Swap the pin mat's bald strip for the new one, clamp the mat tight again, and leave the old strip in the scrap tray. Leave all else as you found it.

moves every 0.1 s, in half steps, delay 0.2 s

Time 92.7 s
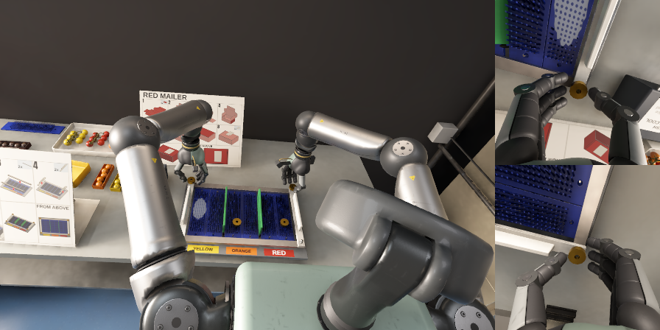C543 R561690429500600495475505597033t500474645i523523647m500524647r477524647e603598372 L466688429500600495401499486034t500526645i523476646m500475647r477476647e449593362

R502506496501572497500 L502504496500572496500
R503508498501548497500 L502508496501548497500e503510505
R502504496500522500500 L502504496502522499500e501512506
R500500496500506500500 L501500497500506500500
hold
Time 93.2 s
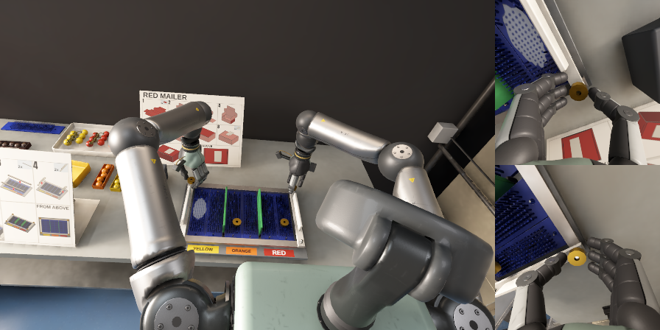C543 R561691429500600495542505591033t500474645i523524647m500524647r477524647e604602373 L466689429500600495414503551033t500526645i523476646m500475647r477476647e448594362

hold
R502498496501496502500t500502500i500498500m500498500r500498500 L501498497501496502500t500498500i500501500m500502500r500502500
R502498496501492502500t500505500i500495500m500494500r500495500 L501498497501492502500t500495500i500504500m500505500r500505500
R501498495500490500500i500495500r500495500 L499498498500490500500t500495500
R500498493500490500500t500505500i500495500m500494500r500495500 L499498498500490500500t500495500i500504500m500505500r500505500
